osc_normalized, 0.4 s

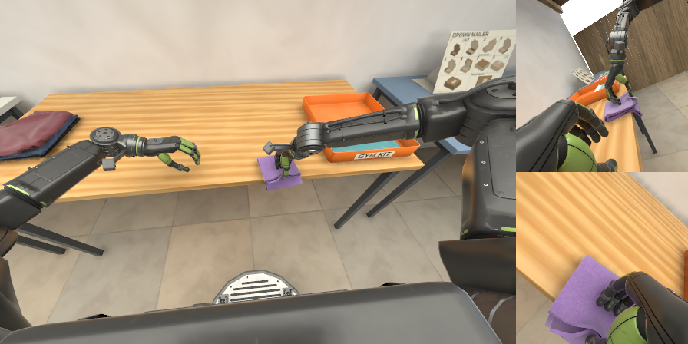R 479 -127 33, -16 4 -99, 98 14 -15, 41, tips 15 19 124, 21 74 125, 4 76 125, -13 75 121, -28 78 110. L 485 182 93, -9 -53 -84, -25 83 -50, 31, tips 15 -24 124, 21 -70 125, 4 -70 125, -13 -70 122, -28 -73 109. Base. Head -5 52. Camera 97 -6 527, 61 -6 -79, -9 -100 0

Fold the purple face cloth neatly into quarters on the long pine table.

[0.020, -0.001, -0.015, 0.014, -0.082, 0.000, 0.42, 0.005, 0.084, -0.014, -0.001, -0.044, -0.004, 0.000, -0.018, -0.004, 0.000, -0.034, 0.001, 0.000, -0.038, -0.002, 0.000, 0.000, 0.000, 0.000, 0.000, 0.000, 0.36, 0.000, 0.000, 0.000, 0.000, 0.000, 0.000, 0.000, 0.000, 0.000, 0.000, 0.000, 0.000, 0.000, 0.000, 0.000, 0.000, 0.000, 0.000, 0.000, 0.000]
